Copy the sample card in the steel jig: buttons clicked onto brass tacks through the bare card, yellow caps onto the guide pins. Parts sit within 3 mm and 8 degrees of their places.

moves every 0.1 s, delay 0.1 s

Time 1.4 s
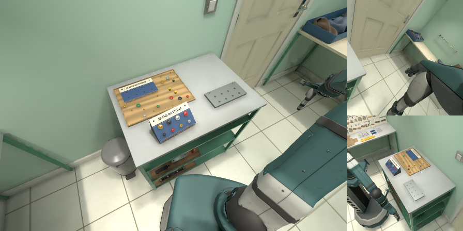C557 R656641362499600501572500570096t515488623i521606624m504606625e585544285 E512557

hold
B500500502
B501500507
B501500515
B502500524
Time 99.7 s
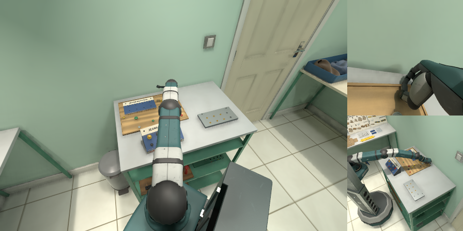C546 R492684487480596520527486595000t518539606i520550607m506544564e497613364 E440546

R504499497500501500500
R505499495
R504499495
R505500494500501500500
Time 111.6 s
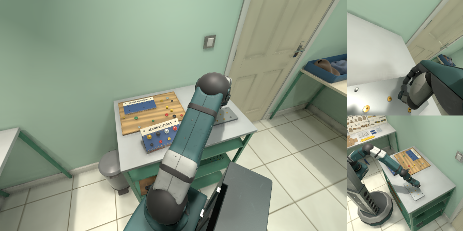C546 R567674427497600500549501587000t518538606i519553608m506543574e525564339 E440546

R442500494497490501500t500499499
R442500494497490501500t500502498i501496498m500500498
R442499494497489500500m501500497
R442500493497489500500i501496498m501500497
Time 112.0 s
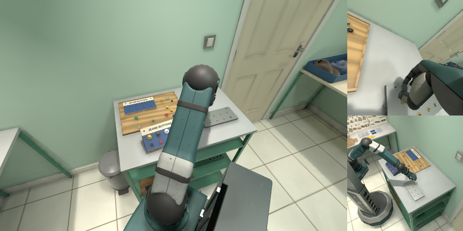C546 R544674424497600497536504593000t518538605i519551607m506543573e516558337 E440546

R442500493497489501500t500503499m500500497
R442500493497489501500m500500497
R442500492497489500500m500500497
R443499489498488500500m500500497
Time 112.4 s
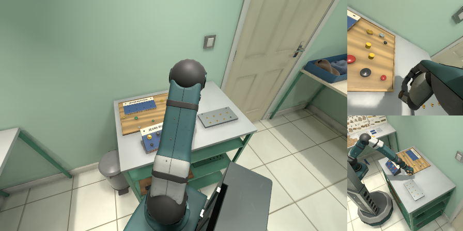C546 R521673421498600492521508597000t517539605i520550607m506543569e506554336 E440546

R444500486498489500500m500500497
R450501484499490500500
R457504483499491500500m500501498
R466509486499493500500
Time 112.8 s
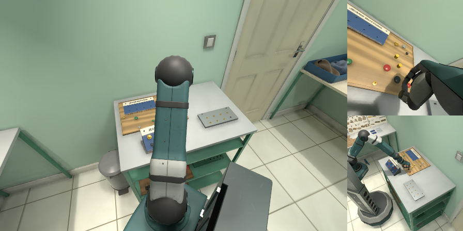C546 R501674415500600490506510599000t517539606i520550607m507543566e499551333 E440546

R475513490499495501500
R484515494
R492514497
R496508499
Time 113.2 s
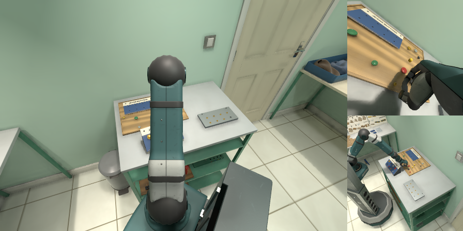C546 R492679411500599489500511599000t517539606i520550607m506544565e496553335 E440546

R498503500
hold
R500500500
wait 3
R500503502
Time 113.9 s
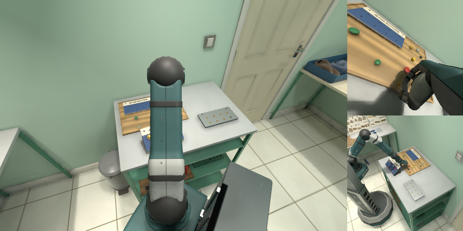C546 R491680411500599489500511599000t517539606i520550607m506544565e495554336 E440546

R501506503
R501508503
R500508501
R499506500501499500500
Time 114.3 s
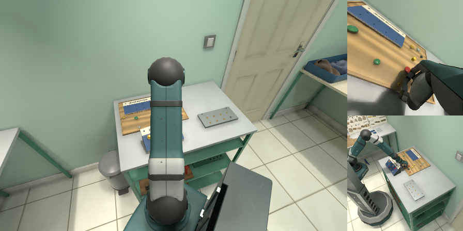C546 R492683412500599489500511599000t517539606i520550607m506544565e495556338 E440546

R497503500
R495502500500499500500
R494501501500499500500
R494500502500498500500
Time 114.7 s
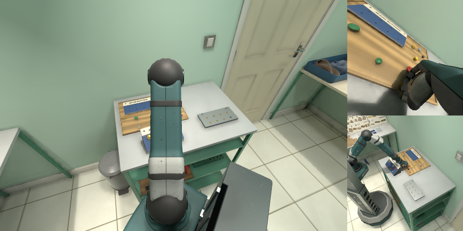C546 R490684412500599490499510599000t517539606i520550607m506544565e495556339 E440546

R493500502
R492500502500498500500
R490500503500498500500
R490500503500498500500
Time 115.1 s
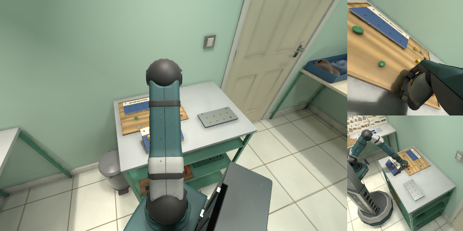C546 R487684413501599490496510599000t517539606i520550607m506544565e493557339 E440546

R489500503500498500500
R490500503500498500500t501503499
R490500503500498500500
R491500502
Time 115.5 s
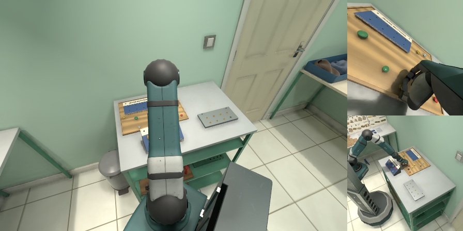C546 R483684414501599490493510599000t517539606i520550607m506544565e492557340 E440546

R493500502500499500500
hold
hold
Rt501501499i500501499m500500502
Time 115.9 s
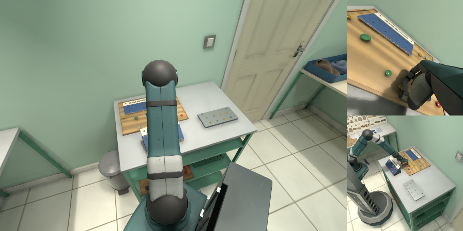C546 R481684415501599490492510599000t517539606i520550607m506544565e491558340 E440546

R501499500t500497500i499507500m500500506
R502497499502500500500t500494501i498510500
R501494499504500500500i499509501m500500506
R500494499505500500500i499505501m500500502
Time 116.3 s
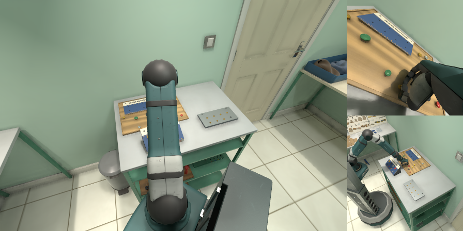C546 R482684414501600491492509599000t517535606i519557607m507544570e491557339 E440546

R500496499505500501500m500500502
R500500498505500501500m500500502
R500501498504500500500
R500501499503500500500
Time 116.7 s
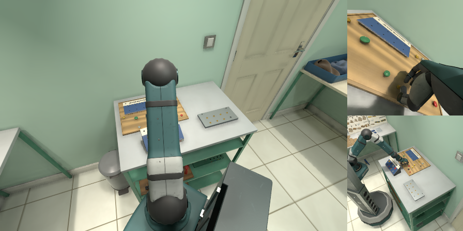C546 R481683414500600499492501600004t517533607i518561608m507544573e491556338 E440546

hold
hold
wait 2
R496505498499499500500
R493509496
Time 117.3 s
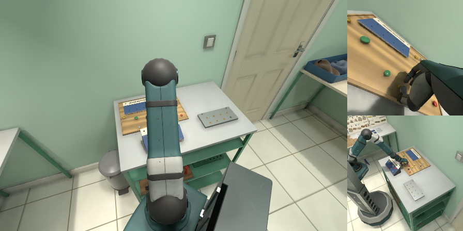C546 R481683414500600501492500600004t517533607i518561608m507544574e491556339 E440546

R495509497
R498505499
Ri500501500
hold
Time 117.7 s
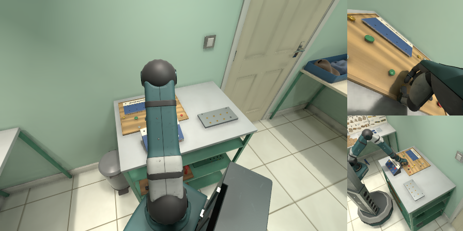C546 R480685414500600500491500600004t517533607i518560608m507544574e490557340 E440546

Rt500505500i500496501
Ri500496501
hold
Ri501495500
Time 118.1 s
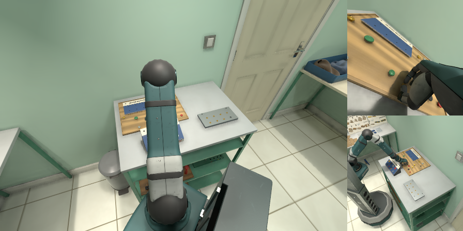C546 R480685414500600500491500600000t517537606i518559608m507544574e490557340 E440546

Rt500501500i501495500
Rt500498499i500498499
R500503498t501501498i501497498m500500498
Rm500500497
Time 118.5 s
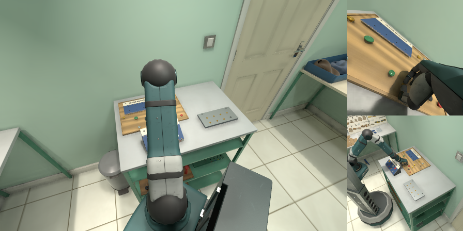C546 R480685414500600500491500600000t518536606i519557608m507544573e490557340 E440546

Rt501503498i501497499m500500497
Rm500500497
Rm500500497
R500501499t500503499m500500497
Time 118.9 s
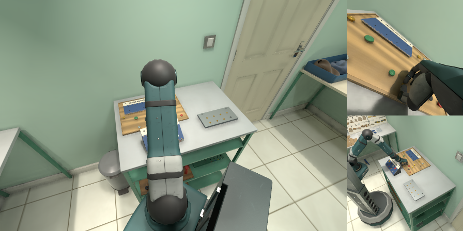C546 R480685414500600500491500600000t518536606i519557607m507544569e490557340 E440546

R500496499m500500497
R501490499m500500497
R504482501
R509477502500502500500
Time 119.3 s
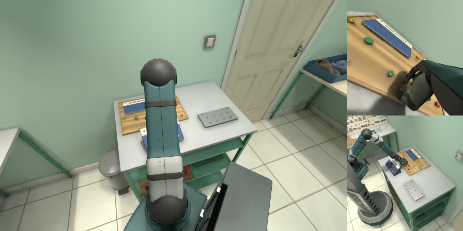C546 R480682413500600500491500600000t518536606i519557608m507544566e491555337 E440546

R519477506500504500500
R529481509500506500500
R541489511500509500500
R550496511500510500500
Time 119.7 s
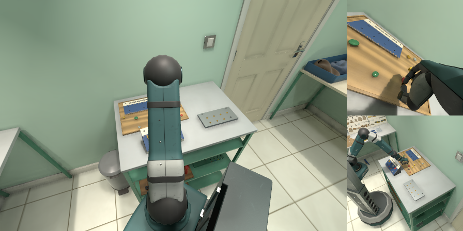C546 R491674417500600500500500600000t518536606i519557608m507544566e495552334 E440546

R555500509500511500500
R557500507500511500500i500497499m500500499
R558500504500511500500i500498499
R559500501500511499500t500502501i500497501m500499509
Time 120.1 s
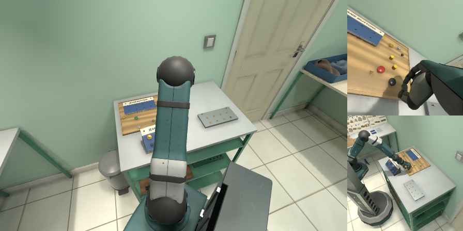C546 R513674420499600500516501599000t518539605i519554606m507544565e504553335 E440546

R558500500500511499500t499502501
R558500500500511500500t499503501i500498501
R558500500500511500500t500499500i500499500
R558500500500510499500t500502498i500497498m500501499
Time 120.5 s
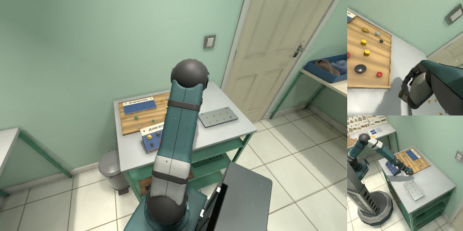C546 R536674420499600500531501595000t517540607i519552608m507543574e514556335 E440546

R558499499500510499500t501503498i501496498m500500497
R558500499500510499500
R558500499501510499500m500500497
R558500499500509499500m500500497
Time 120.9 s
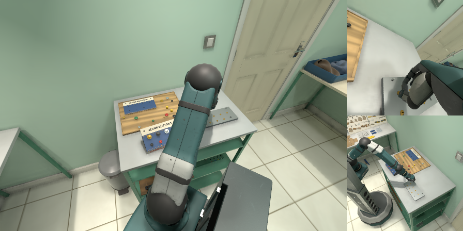C546 R559674420499600500544500590000t518540606i520551608m507543571e523560336 E440546

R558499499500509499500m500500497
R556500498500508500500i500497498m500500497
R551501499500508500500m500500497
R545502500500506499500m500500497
